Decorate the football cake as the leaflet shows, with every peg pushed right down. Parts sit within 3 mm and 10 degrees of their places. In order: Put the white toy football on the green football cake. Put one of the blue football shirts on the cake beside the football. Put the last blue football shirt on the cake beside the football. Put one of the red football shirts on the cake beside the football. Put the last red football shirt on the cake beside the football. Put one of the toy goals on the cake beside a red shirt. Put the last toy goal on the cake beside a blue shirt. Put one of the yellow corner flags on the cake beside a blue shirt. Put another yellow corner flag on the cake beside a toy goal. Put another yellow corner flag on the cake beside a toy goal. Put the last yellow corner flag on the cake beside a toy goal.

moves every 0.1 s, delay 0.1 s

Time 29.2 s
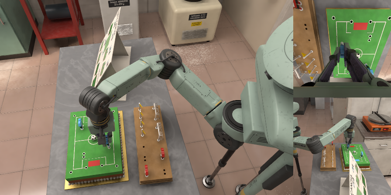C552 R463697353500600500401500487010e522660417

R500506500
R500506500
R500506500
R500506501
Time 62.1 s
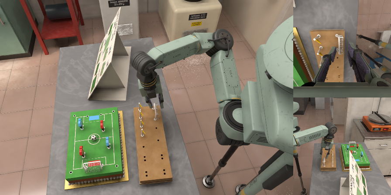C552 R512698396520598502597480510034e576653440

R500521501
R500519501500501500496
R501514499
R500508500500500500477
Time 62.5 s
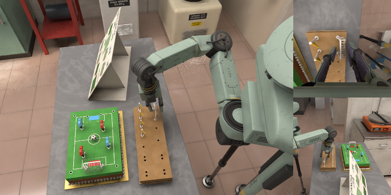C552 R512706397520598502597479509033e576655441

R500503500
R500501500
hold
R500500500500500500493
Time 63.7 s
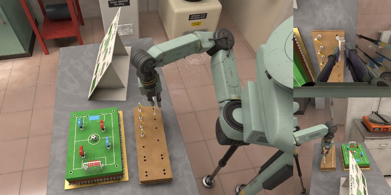C552 R510691397520598503597480513015e575650438

R466472497500477499500
R454486495500469499500
R446497494501463500500e449500484
R444500494501461501500e454498481
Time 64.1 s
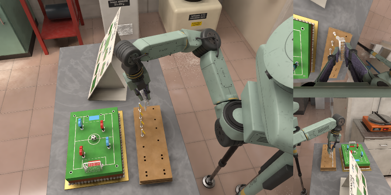C552 R493683395519598510584479550015e556649433

R443500494500461501500e457500480
R442501493500460501500e457505480
R441502494500460502500
R439502494500459502500
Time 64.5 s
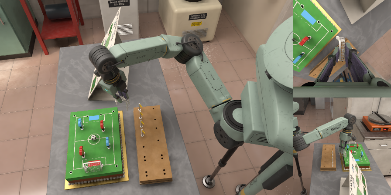C552 R470683393511598517546480587015e538650425

R439502494500460502500
R444504494501463501500
R454507496501469501500
R467511497501478502500
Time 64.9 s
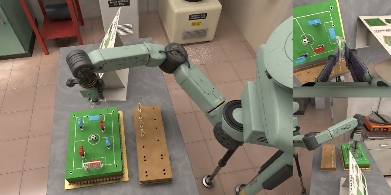C552 R448684391501598520498480598015e525653416

R481517499500487502500
R493521500
R498518500
R500511500
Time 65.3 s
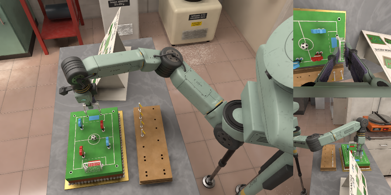C552 R443691391497598520487480597015e523657416

hold
hold
hold
R500501500
R499502502
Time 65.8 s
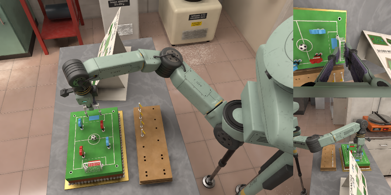C552 R443693391497598520487480597015e523657417

R499504504
R500505503
R500506501
R500506500
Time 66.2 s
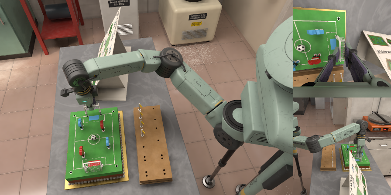C552 R443694392497598520487480597015e523658417

R500506500
R500505501
R500505501
R500506500
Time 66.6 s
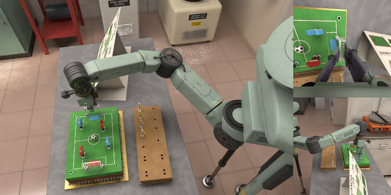C552 R443696392497598520487480597015e524659418

R500507500
R500507500501500500500
R501506500
R500506500
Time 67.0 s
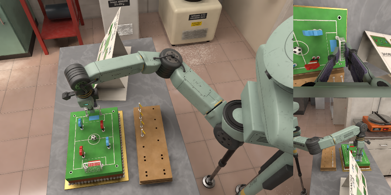C552 R443699392497598520487480597015e524660418

R500505500
hold
R500503500
hold
hold
R500500500500500500500
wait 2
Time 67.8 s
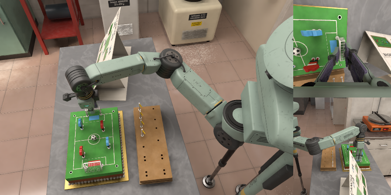C552 R443700392497598521487479597015e524661419

hold
R500500500500500500519
hold
hold
hold
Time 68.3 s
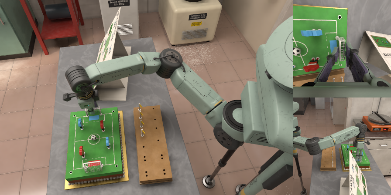C552 R443700392497598521487479597023e524661419

hold
hold
hold
R500496500
R500490501500500499486
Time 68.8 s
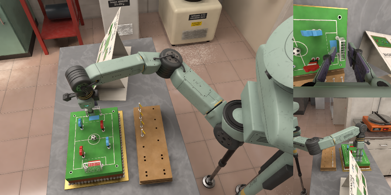C552 R443700392497598521487479597034e524660419

R502483500
R505480499499502500500
R516484495498508500500
R529492492497516500500
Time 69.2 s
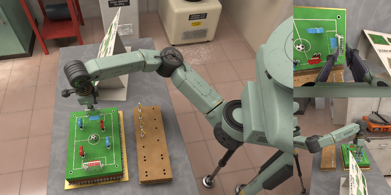C552 R446693392498598519492480598020e525657418

R546498490495524500500
R558499493493531500500
R566499500492536501500
R567500508492537502500
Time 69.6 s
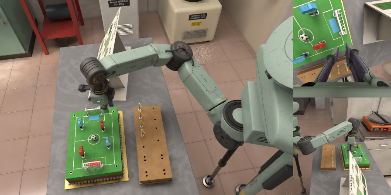C552 R468692389502599511532489594020e539656429

R561501519493535502500
R556502528493534502500e564507529
R545502529495528502500e556509522
R533503524496520501500
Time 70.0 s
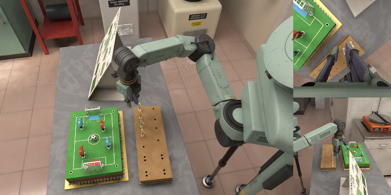C552 R488692396500600503567498574020e558657438

R518508514498511500500
R507514505
R501515501e505501501
R500511500e504496499
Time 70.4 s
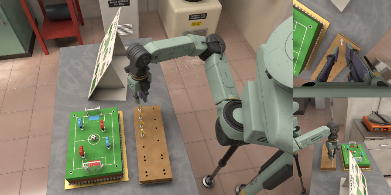C552 R495696401500600500577500564020e571660442

R500505500
R500502500
hold
hold
R500507500500501500500
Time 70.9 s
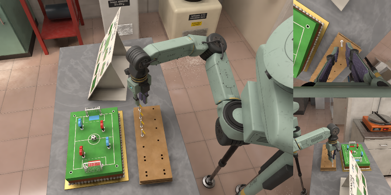C552 R495698401500600500577500564020e572660442

R500515500
R500520500
R499518500500500500496
R500513500
